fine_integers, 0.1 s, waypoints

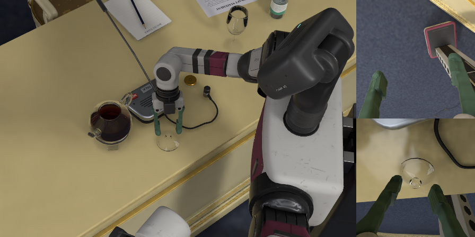R 328 -293 60, -9 33 -94, -97 -26 0, 45. L 271 287 474, 0 0 -100, 0 -100 0, 100. Camera 242 641 1553, 3 -55 -84, -99 -14 5
32828,-29325,6037,-22973,17701,4132,4526,27086,28726,47436,31413,10,10,10000

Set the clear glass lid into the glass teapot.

32670,-28842,4428,-23036,17648,4022,4360,27080,28734,47436,31410,10,8,10000
